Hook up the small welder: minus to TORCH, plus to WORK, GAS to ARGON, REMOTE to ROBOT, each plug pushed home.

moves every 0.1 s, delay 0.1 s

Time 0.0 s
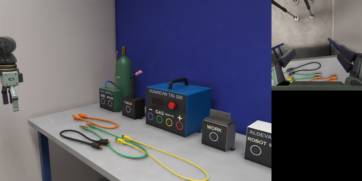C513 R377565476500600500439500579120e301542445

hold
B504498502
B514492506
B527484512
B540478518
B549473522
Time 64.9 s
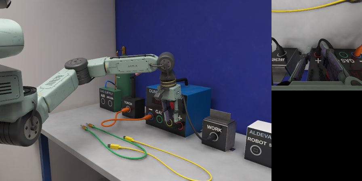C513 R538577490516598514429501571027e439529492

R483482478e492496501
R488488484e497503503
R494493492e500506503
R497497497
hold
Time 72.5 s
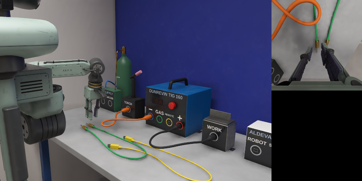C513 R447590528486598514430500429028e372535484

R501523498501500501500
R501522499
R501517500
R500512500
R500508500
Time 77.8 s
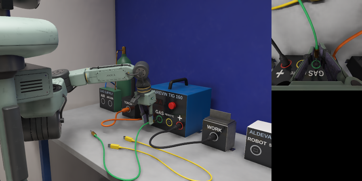C513 R515591513515598514429500570015e417544506

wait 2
R501500500
R502499501
R503499502501500499500
R504500503
R504500503
R504500504
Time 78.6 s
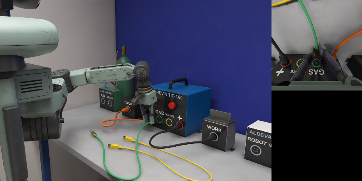C513 R517591514516598515429500570015e418544507

R504500503
R504500503
R504500504
R504500504
R504500504e503497500
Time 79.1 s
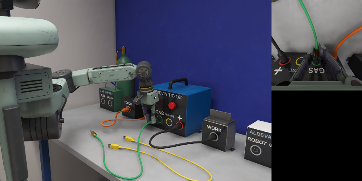C513 R519591516515598515429500570015e420544507

R504500503
R503500503
R504500504
R505500505
R505500504
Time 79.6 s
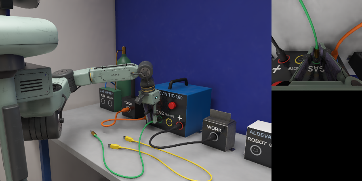C513 R521591518515598515429500570015e422544507

R505500504
R505500504
R506500505
R507500506
R507500506
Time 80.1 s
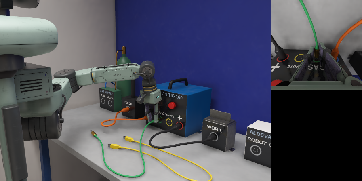C513 R522591519515598515429500570015e424544507

R506500506
R506500506
R507500506
R507500506
R500501500500500499500
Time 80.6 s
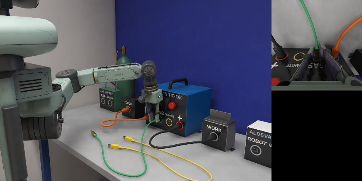C513 R524591521514598514429500570015e426544507

R500501499501500499500
hold
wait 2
R499500499
hold
R499499498500501499500
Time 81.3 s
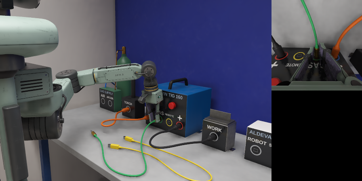C513 R524591521515598515429500570015e425544507

R498499497
hold
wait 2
R500499500500500500500
hold
hold
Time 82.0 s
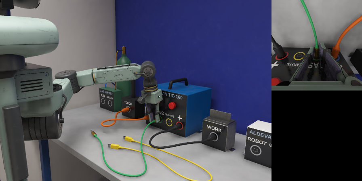C513 R524591521516598515429500571015e425545507

hold
R499500499500500500514
R499500498500500500513
R498500498
R499500499
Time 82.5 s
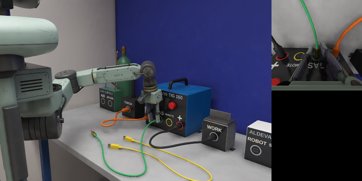C513 R523591520516598515429500571028e424545507

hold
hold
R500497500
R497490498
R493481495500499501500
R485472491499496501500
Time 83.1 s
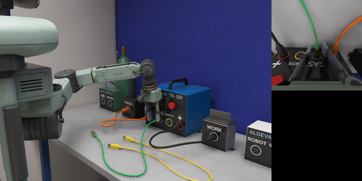C513 R522587519515598515429500570028e423543507

R478472490499491501500e484482495
R470484491499486501500e478485495
R466496492498482502500e475492495
R466501493498481501500e474496495
R465502493498481501500e474496494
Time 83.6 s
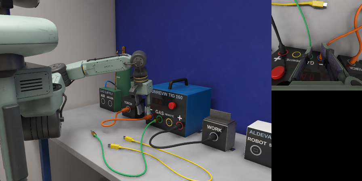C513 R507580514510598517413500550028e412537504

R465502493498481502500e474496493
R465503493498480502500e474497492
R466503493498481501500e474498491
R466503492498481501500e473498490
R466503492497481501500e474498489
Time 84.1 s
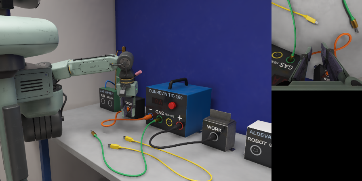C513 R489581510503599516401500517028e398536500

R466503492497481501500
R465502493498481501500
R466502493498482500500
R466503493498481500500
R465504492497481500500e471499482
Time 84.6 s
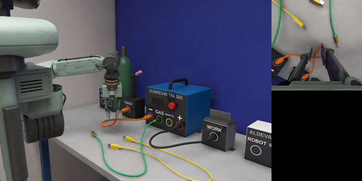C513 R470583506498599512402500482028e383536492

R466506492498482500500
R468509493498482500500
R472513494498484500500
R479512495498488500500
R486508496499493500500
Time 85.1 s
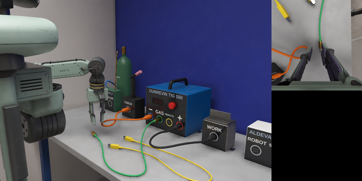C513 R455587503496600508411500454028e369538483

R492504498499496501500
R497502500
hold
R500500500500500500500
hold
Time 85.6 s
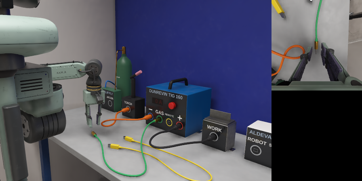C513 R453589502495600507413499451028e368539481

hold
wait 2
R501505500501501500500
R501512500
R501519500501502500500
R501523500e498509500
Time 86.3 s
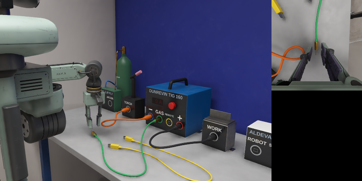C513 R453592502495600508412499452028e368541482

R500522500e498508500
R500518500e497508500
R500512500e498506501
R500508500e499505501
R500504500e499502500
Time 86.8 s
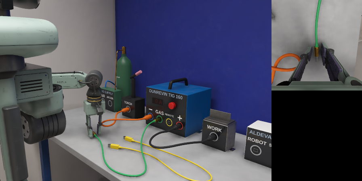C513 R453601502495600508412500453028e367545482

Re499501499
hold
hold
R500500500500500500472
hold
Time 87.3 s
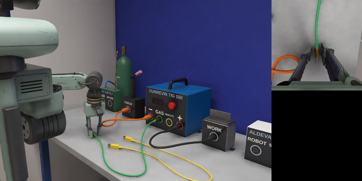C513 R453602502495600508412500453028e367545482

hold
hold
hold
hold
hold
